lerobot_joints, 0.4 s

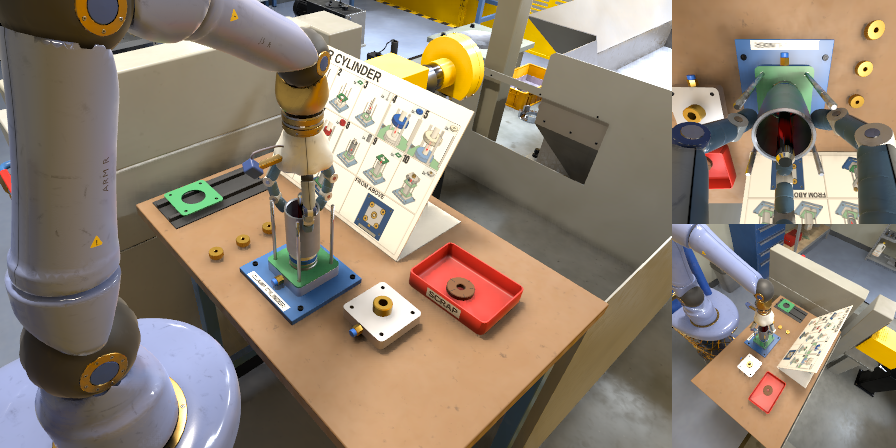R joints 3 9 13 113 -2 58 -43, 437 60 151, 1 0 -100, 59 81 0, 52, tips 0 -37 147, 32 19 147, -25 15 147. Torso joints 503. Base. Camera 1 -407 646, 57 52 -64, 69 -72 3
{"j1.pos": 2.5, "j2.pos": 8.7, "j3.pos": 12.6, "j4.pos": 113.2, "j5.pos": -2.2, "j6.pos": 58.0, "j7.pos": -42.9, "grip.pos": 37, "thumb_x.pos": 0.0, "thumb_y.pos": -36.8, "thumb_z.pos": 147.3, "index_x.pos": 31.5, "index_y.pos": 19.0, "index_z.pos": 147.0, "middle_x.pos": -24.6, "middle_y.pos": 14.6, "middle_z.pos": 147.1, "t1.pos": 503.4, "forward.pos": 0.0, "left.pos": 0.0, "turn_left.pos": 0.0}

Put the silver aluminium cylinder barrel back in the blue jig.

{"j1.pos": 2.5, "j2.pos": 9.2, "j3.pos": 12.6, "j4.pos": 113.9, "j5.pos": -2.4, "j6.pos": 56.8, "j7.pos": -42.9, "grip.pos": 26, "thumb_x.pos": 0.0, "thumb_y.pos": -29.2, "thumb_z.pos": 145.8, "index_x.pos": 25.1, "index_y.pos": 16.2, "index_z.pos": 145.7, "middle_x.pos": -14.8, "middle_y.pos": 6.5, "middle_z.pos": 143.2, "t1.pos": 503.4, "forward.pos": 0.0, "left.pos": 0.0, "turn_left.pos": 0.0}
